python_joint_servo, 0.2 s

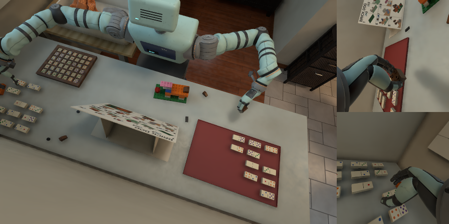R joints 9 94 16 76 92 -58 66, 573 -657 830, 30 17 -94, 64 -76 7, 48, tips 13 9 104, 18 69 105, 3 70 105. L joints -51 58 82 129 127 -72 -25, 323 502 862, 20 27 -94, -82 58 0, 27, tips 13 -19 104, 17 -58 105, 5 -58 105. Torso joints 74. Base. Camera 777 199 1597, -39 -6 -92, -30 95 6
right.servo_j([0.153, 1.639, 0.272, 1.325, 1.612, -1.009, 1.159])
right.gripper.move(0.048)
right.move_thumb(0.013, 0.009, 0.104)
right.move_index(0.018, 0.069, 0.105)
right.move_middle(0.003, 0.070, 0.105)
left.servo_j([-0.889, 1.006, 1.430, 2.245, 2.222, -1.260, -0.429])
left.gripper.move(0.027)
left.move_thumb(0.013, -0.019, 0.104)
left.move_index(0.017, -0.058, 0.105)
left.move_middle(0.005, -0.058, 0.105)
torso.move(0.074)
base.move(0.000, 0.000, 0.000)

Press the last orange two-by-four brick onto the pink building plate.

right.servo_j([0.389, 1.609, 0.051, 1.153, 1.564, -0.967, 1.126])
right.move_index(0.018, 0.069, 0.106)
right.move_middle(0.003, 0.069, 0.105)
left.servo_j([-0.890, 1.007, 1.433, 2.245, 2.223, -1.260, -0.428])
left.gripper.move(0.012)
left.move_thumb(0.014, -0.035, 0.100)
left.move_index(0.017, -0.046, 0.102)
left.move_middle(0.005, -0.053, 0.103)
